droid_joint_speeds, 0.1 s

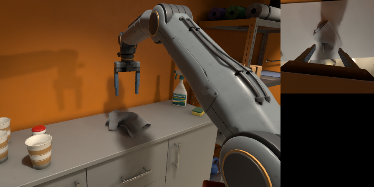R joints 59 53 49 0 77 -2, 433 -667 1066, 0 -1 -100, -83 -55 1, 101. Torso joints 688. Camera 190 274 1349, 17 -94 -28, -98 -19 3

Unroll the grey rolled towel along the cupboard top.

[0.01, 0.09, -0.12, -0.03, 0.04, 1.72, 0.00, 0.000]
